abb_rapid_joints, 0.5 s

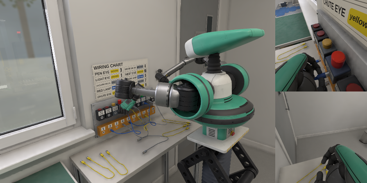R joints 124 23 -124 106 -83 109 25, 449 -198 281, 44 -30 -85, -57 -82 0, 10, tips 17 29 106, 17 65 108, 6 43 74, -10 40 66, -21 39 59. L joints 98 29 -107 90 -120 93 -15, 583 161 195, 46 -12 -88, 2 -99 14, 1, tips 18 -35 106, 18 -57 108, 7 -45 62, -10 -43 56, -22 -42 51. Torso joints 319. Base. Camera -372 810 666, 74 -61 -27, -65 -76 -5
T_ROB_R: MoveAbsJ [124.1,23.4,-124.4,105.7,-83.4,108.6,24.7], vmax, fine, tool0;
T_ROB_R: g_MoveTo 10.4;
T_ROB_R: Set_thumb [17.2,29.0,106.2];
T_ROB_R: Set_index [17.4,65.3,107.8];
T_ROB_R: Set_middle [6.3,43.5,74.2];
T_ROB_R: Set_ring [-10.0,40.0,66.1];
T_ROB_R: Set_little [-20.9,39.5,59.1];
T_ROB_L: MoveAbsJ [98.0,29.0,-107.0,89.7,-119.6,92.7,-14.6], vmax, fine, tool0;
T_ROB_L: g_MoveTo 1.2;
T_ROB_L: Set_thumb [17.7,-34.6,106.0];
T_ROB_L: Set_index [18.5,-56.7,107.8];
T_ROB_L: Set_middle [6.7,-44.9,62.3];
T_ROB_L: Set_ring [-10.2,-42.8,55.7];
T_ROB_L: Set_little [-21.9,-41.9,50.6];
Set_torso [319.4];
Set_base [0.0,0.0,0.0];

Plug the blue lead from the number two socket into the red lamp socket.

T_ROB_R: MoveAbsJ [124.2,23.5,-124.4,105.9,-83.4,108.6,24.9], vmax, fine, tool0;
T_ROB_R: g_MoveTo 10.7;
T_ROB_R: Set_thumb [17.2,28.6,106.5];
T_ROB_R: Set_index [17.1,65.7,107.7];
T_ROB_R: Set_middle [6.2,43.6,73.7];
T_ROB_R: Set_ring [-10.1,40.0,65.7];
T_ROB_R: Set_little [-21.4,39.5,58.7];
T_ROB_L: MoveAbsJ [98.0,29.4,-107.0,90.8,-119.6,93.0,-13.9], vmax, fine, tool0;
T_ROB_L: g_MoveTo 0.0;
T_ROB_L: Set_thumb [22.3,-55.5,93.1];
T_ROB_L: Set_index [23.6,-36.7,92.8];
T_ROB_L: Set_middle [6.6,-44.9,62.2];
T_ROB_L: Set_ring [-10.2,-43.7,55.7];
T_ROB_L: Set_little [-21.4,-41.7,51.1];
Set_base [-0.2,0.0,0.0];
